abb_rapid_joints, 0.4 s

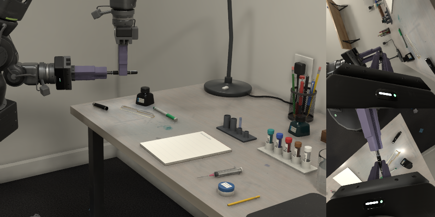R joints 47 5 19 108 -22 60 51, 395 -451 897, 0 0 -100, 94 35 0, 12. L joints -53 67 -1 109 163 68 -131, 374 -394 891, 35 -94 0, 56 21 -80, 10. Torso joints 480. Camera -1156 -909 1348, 92 19 -33, 22 -98 3
T_ROB_R: MoveAbsJ [47.3,4.9,18.5,107.7,-22.3,59.5,50.6], vmax, fine, tool0;
T_ROB_R: g_MoveTo 11.5;
T_ROB_L: MoveAbsJ [-52.9,67.3,-1.4,108.9,163.2,68.1,-131.4], vmax, fine, tool0;
T_ROB_L: g_MoveTo 10.4;
Set_torso [480.2];

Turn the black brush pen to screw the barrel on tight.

T_ROB_R: MoveAbsJ [47.3,4.9,18.5,107.7,-22.4,59.5,50.8], vmax, fine, tool0;
T_ROB_R: g_MoveTo 7.1;
T_ROB_L: MoveAbsJ [-54.9,67.3,-3.2,109.1,164.3,68.7,-158.6], vmax, fine, tool0;
T_ROB_L: g_MoveTo 17.4;
